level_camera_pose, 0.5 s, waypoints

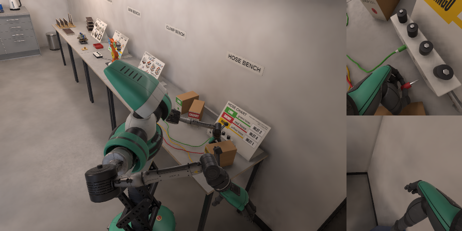R 242 704 441, 0 100 0, 97 0 -25, 96, tips 15 -12 123, 21 106 124, 4 106 125, -13 107 122, -28 104 102. L 427 1222 1272, 46 83 -31, 49 -53 -69, 2, tips 18 -34 106, 18 -57 108, 6 -45 63, -10 -43 56, -22 -41 51. Base. Camera 1259, 3 59 81, 100 -6 0
R561676360500600500597500475096t500500500i500500500m500500500r500500500l500500500 L607805568546583469549447431002t500500500i500500500m500500500r500500500l500500500 B500500500

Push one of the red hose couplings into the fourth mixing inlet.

R560676360 L610806571547583469549447430000t502484491i504517489l501501501
